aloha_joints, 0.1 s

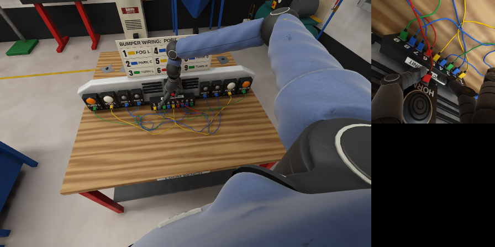R joints 85 48 -107 91 -61 -15 31, 852 -379 992, 23 -5 -97, -17 98 -9, 76, tips 0 -26 177, 15 125 157, -15 21 178. Torso joints 944. Base. Head -30 53. Camera 122 -46 1752, 52 -30 -80, -51 -86 0
[1.481, 0.832, -1.874, 1.586, -1.061, -0.264, 0.547, 0.50, 0.000, -0.026, 0.177, 0.015, 0.125, 0.157, -0.015, 0.021, 0.178, 0.944, 0.000, 0.000, 0.000, -0.532, 0.918]

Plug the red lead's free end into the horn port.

[1.495, 0.822, -1.905, 1.590, -1.060, -0.265, 0.483, 0.50, 0.000, -0.027, 0.176, 0.015, 0.126, 0.156, -0.015, 0.022, 0.178, 0.943, 0.000, 0.000, 0.000, -0.531, 0.918]
